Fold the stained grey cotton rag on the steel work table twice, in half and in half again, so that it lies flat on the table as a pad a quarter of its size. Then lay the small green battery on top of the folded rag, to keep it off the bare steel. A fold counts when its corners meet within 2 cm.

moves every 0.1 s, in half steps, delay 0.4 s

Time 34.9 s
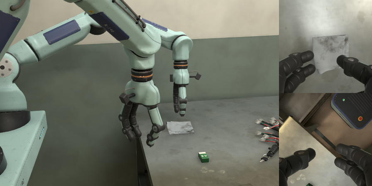C519 R496608464498600502427497568039t500468677i515530678m485530678e446490408 L538631572500599486501486401044t500534677i515468678m485468678e454534575

hold
hold
hold
L501514510
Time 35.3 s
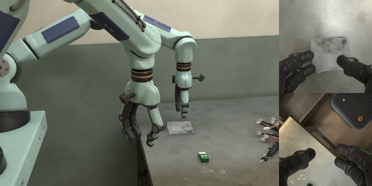C519 R496608464498600502427497568039t500468677i515530678m485530678e446490408 L539630568500600502501502400044t500534677i515468678m485468678e456529566

L502528520
L503538525
L504536521
L501534505
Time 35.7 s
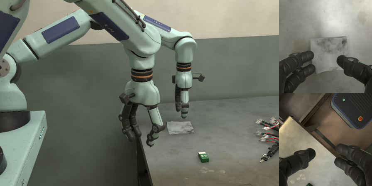C519 R496608464498600502427497568039t500468677i515530678m485530678e446490408 L539630568500600502501502400044t500534677i515468678m485468678e456529566

L501528494
L501522487
L499516486
L499512486
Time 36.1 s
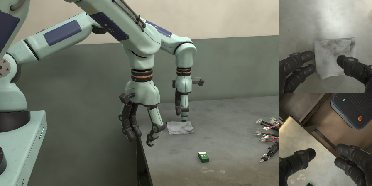C519 R496608464498600502427497568039t500468677i515530678m485530678e446490408 L539637572499600501501501400044t500534677i515468678m485468678e458534568

L499512486
L499512486
L501512487
L501508491
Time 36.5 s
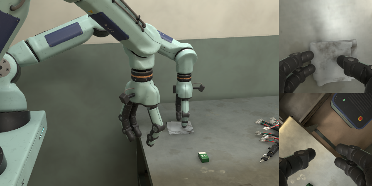C519 R496608464498600502427497568039t500468677i515530678m485530678e446490408 L540642570500600502501502400044t500534677i515468678m485468678e459536567

hold
hold
hold
L499502497t500505501i500496501m500496500
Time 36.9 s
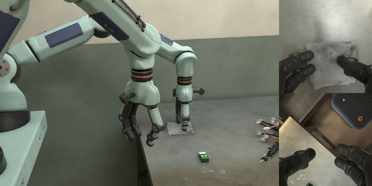C519 R496608464498600502427497568039t500468677i515530678m485530678e446490408 L540645567500600502501502400044t500534677i515468678m485468678e460537566

Lt500507500i500494500m500494499
L499502495t500507500i500494500
L499504495t500506500i500495500m500496500
L500502496m500499500
Li500497501m500501501
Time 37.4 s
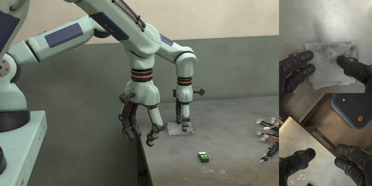C519 R496608464498600502427497568039t500468677i515530678m485530678e446490408 L540645566500600502501502400046t500535677i515466678m485466678e460537566

Lt500498500i500502500m500501500
Lt500493499i500506499m500504499
Lt500489498i500509498m500507499
hold
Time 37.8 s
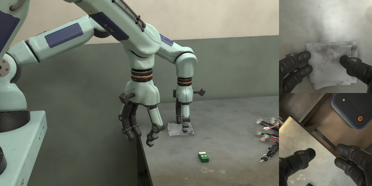C519 R496608464498600502427497568039t500468677i515530678m485530678e446490408 L540645566500600502501502400056t500540676i515461678m485462678e460537565

Lt500495500i500505500
hold
Lt500500501
hold
Lt500501501m500501501
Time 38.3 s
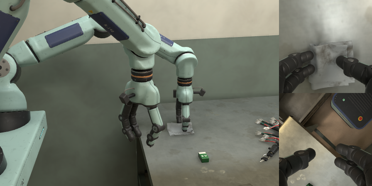C519 R496608464498600502427497568039t500468677i515530678m485530678e446490408 L540645565500600501501501400040t500531675i515468677m485468677e460537565

L500494500m500500501
L500482500
L498470499
L499460497t500503500i500497501m500499500
L500458493t500506500i500494501m500495500
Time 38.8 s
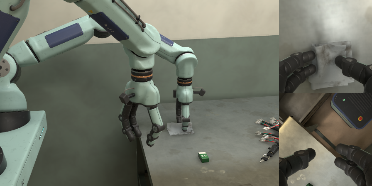C519 R496608464498600502427497568039t500468677i515530678m485530678e446490408 L540645566500600502501502400037t500530676i515471677m485469678e460537565

L499462490t500507500i500493500m500494500
L498474492i500495500
L499488495i500497500
hold
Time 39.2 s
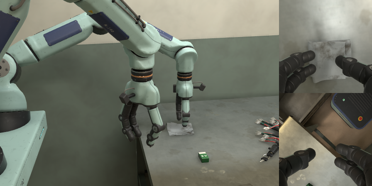C519 R496608464498600502427497568039t500468677i515530678m485530678e446490408 L540638565500600502501502400040t500532676i515469678m485469678e459533565

L500500500
hold
Lt500502500i500498500m500498500
L497504498503500499500t500506500i500494500m500494500
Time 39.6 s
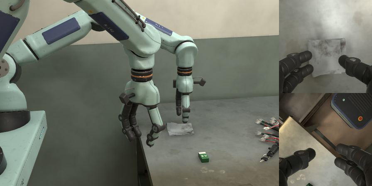C519 R496608464498600502427497568039t500468677i515530678m485530678e446490408 L539634564500600502501502400052t500538676i515464678m485463678e457530564

L490508497t500509500i500491500m500491500
L489510496503500499500t500511500i500489500m500489500
L489510496504500500500t500511500i500489500m500489500
L489510496t500509500i500491500m500491500
L489508496504500500500i500494500m500494500
L490508497e498498503
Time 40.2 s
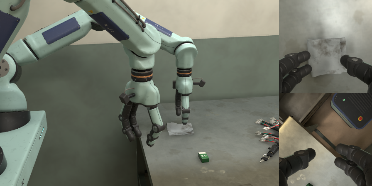C519 R496608464498600502427497568039t500468677i515530678m485530678e446490408 L539635563500600503501503400062t500543676i515459678m485459678e457529564

L491508495503500499500
L493508496
L495506497502500501500
L497512498
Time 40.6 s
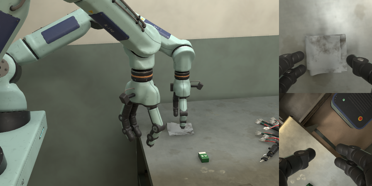C519 R496608464498600502427497568039t500468677i515530678m485530678e446490408 L536637563500600506501506400085t500554676i515447678m485447678e457528563

L498518499
L500522500
L500522500
L500520500
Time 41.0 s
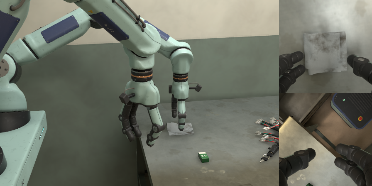C519 R496608464498600502427497568039t500468677i515530678m485530678e446490408 L535638562500600507502507400086t500555676i515446678m485446678e456527563

L500516500
L500508500
hold
hold
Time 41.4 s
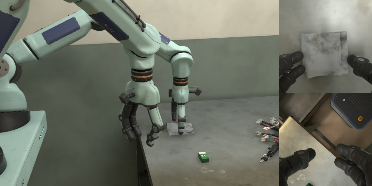C519 R496608464498600502427497568039t500468677i515530678m485530678e446490408 L535643562500600507501507400086t500555676i515446678m485446678e458530563

L498502499t500496500i500504500m500504500
L499502497t500494500i500505500m500505500
L500502496i500505500m500505500
L500502496t500495500i500505500m500505500
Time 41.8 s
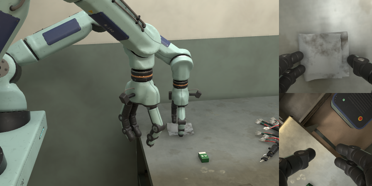C519 R496608464498600502427497568039t500468677i515530678m485530678e446490408 L535645562500600507501507400086t500555676i515446678m485446678e458531563

L500502496t500495500i500505500m500505500
L500502496t500497500i500502500m500502500
Lt500493500i500505500m500505500
Lt500489499i500508499m500508499
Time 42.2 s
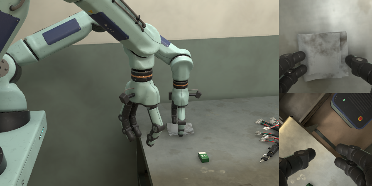C519 R496608464498600502427497568039t500468677i515530678m485530678e446490408 L535645561500600507501507400077t500551676i515451678m485451678e458531563

Lt500489499i500508499m500508499
Lt500492499i500507499m500507499
Li500505500m500505500
Lt500498500
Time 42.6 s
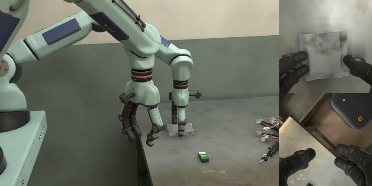C519 R496608464498600502427497568039t500468677i515530678m485530678e446490408 L535645560500600507501507400068t500546676i515455678m485455678e458531562

Lt500499501
hold
hold
hold
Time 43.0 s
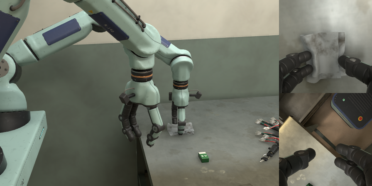C519 R496608464498600502427497568039t500468677i515530678m485530678e446490408 L535645560500600507501507400050t500537675i515464677m485463677e458531562

hold
R513504524505496499500t500497500i500503500m500503500 L500484500
R527510549511490497500t500494500i500507500m500507500 L501468503
R537514567514486497500t500494500 L505454510498500499500
R542516574515484495500 L510452518496500500500t500503501i500498501m500498501
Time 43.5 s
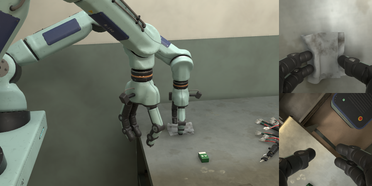C519 R496608464498600502427497568039t500468677i515530678m485530678e446490408 L535645560500600507501507400049t500536676i515465677m485465677e458531562

R547518582517484494500 L513456524493500500500t500506501i500494501m500495501
R547520584520484494500 L514470523493500500500t500510500i500491500m500491500
R549520585520482494500 L510484515
R549518585520482494500 Lm500495500
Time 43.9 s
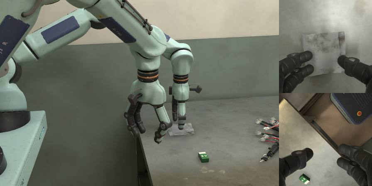C519 R502610475499600509422494562050t500463677i515536678m485536678e451494411 L535638562500600506501506400049t500536676i515465677m485465677e457528563

R549518585520482494500 Li500498500
R549520585520482494500
R549520585520484494500
R549520585520484494500
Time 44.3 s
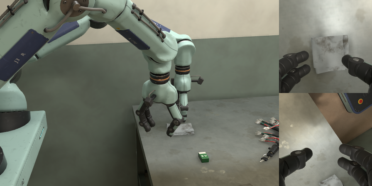C519 R512614493500598522414489550052t500462677i515537678m485537678e460503416 L537632565500600503501503400066t500545677i515457678m485456678e456527565

R547522584521482492500
R547528584521482492500
R547536582521482492500
R541542579520482494500
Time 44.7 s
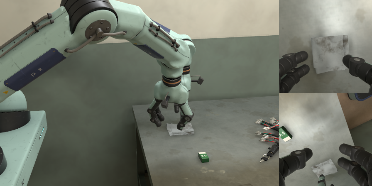C519 R522618512500594535408486537052t500462677i515537678m485537678e470516422 L538632565500600503501503400068t500546676i515456678m485455678e456527565

R535546570520484494500
R530546562519486492500
R524540549516488493500
R518532539512492496500
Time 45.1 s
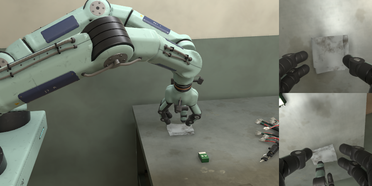C519 R531624530498588548403486522052t500462677i515537678m485537678e478533430 L537632565500600503501503400068t500546676i515456678m485455678e456527565

R511518521508496498500
hold
hold
hold
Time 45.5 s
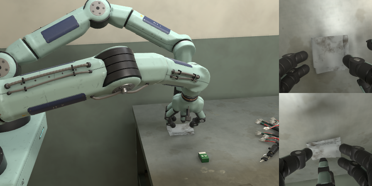C519 R536633543495582557401487510052t500462677i515537678m485537678e482551438 L538632565500600503501503400068t500546676i515456678m485455678e456527565

hold
R502510508500498500500 L504504498t500497500i500503500m500504500
R502520515501496498500 L506510494t500493500i500507500m500507500
R500530519501496498500 L509516493t500490500i500510500m500510500
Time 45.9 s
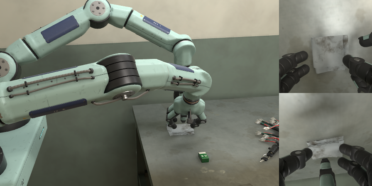C519 R537635544495581559401487509052t500462677i515537678m485537678e483555440 L537632565500600503501503400068t500546676i515456678m485455678e456527565

R501530517501496498500 L509518493t500489500i500511500m500511500
R501528514500496500500 L507514492t500489500i500512500m500512500
R502526513 L507514492t500498500i500501500m500502500
R502522508 L508512495t500495499i500504499m500504499
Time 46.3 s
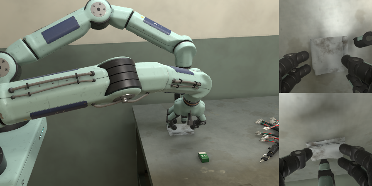C519 R538638546494580559401488507052t500462677i515537678m485537678e482558442 L538634565500600503501503400060t500542676i515459678m485460678e456528564

R500518504 L508512495t500498500i500502500m500502500
L505510496t500499500i500501500m500501500
L505510496t500497500i500502500m500503500
R499506502 L503514499t500499500i500500501m500501500
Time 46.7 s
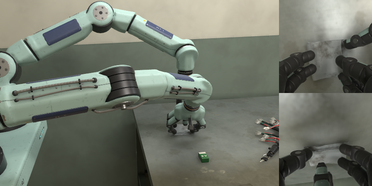C519 R538643549493580559401488505052t500462677i515537678m485537678e482564447 L540637563500600503501503400041t500532677i515469678m485469678e458531563

L501518498
L500520500t500496499i500503499m500503499
R497506501t500498500 L502520501t500500501i500502499m500501500
Rt500497501 L502520501t500499500i500502499m500501500
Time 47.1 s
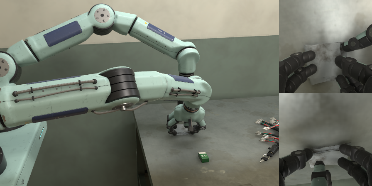C519 R538644550494580559401489505051t500463676i515537678m485537678e482565448 L541639562500600503501503400035t500529676i515471678m485472678e460534562

L500516500t500496499i500504499m500504499
Lt500499500i500499500m500499500
Rt500497501 L499504502t500498500i500501500m500501500
Lt500496499i500502500m500503500
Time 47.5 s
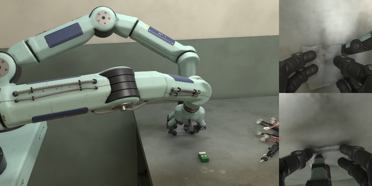C519 R538644550494580559401489505051t500463676i515537678m485537678e481565448 L541643562500600503501503400032t500528676i515473677m485474678e461536562

Lt500496499m500503500
Rt500497501 Lt500498500
L500502500
Rt500496501 Li500500501
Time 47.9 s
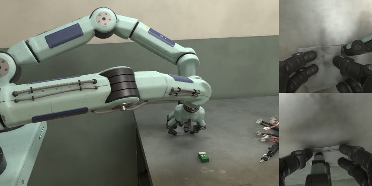C519 R538644550494580559401489505051t500463676i515537678m485537678e482565448 L541645562500600503502503400029t500526676i515474677m485474677e461537562

Lt500501501i500499501
L501502503t500498500i500501500m500502500
L501502510t500495499i500505499m500504499
Rt500496501 L501504514t500492497i500507498m500506498
L501504514t500493498m500506499
